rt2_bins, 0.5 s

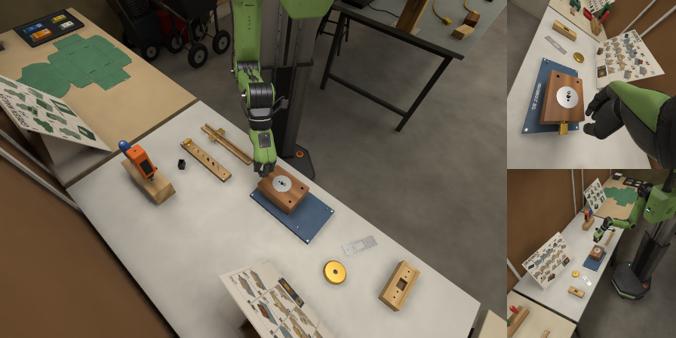R 470 -183 140, -5 -16 -99, 99 14 -7, 14, tips 15 32 124, 23 62 125, 6 62 125, -10 40 66. Base. Camera 901 -270 806, -54 8 -84, 13 99 1

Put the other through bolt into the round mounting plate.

0 109 99 125 145 117 74 217 128 128 128 128 128 128 128 128 128 128 128 128 128 128 128
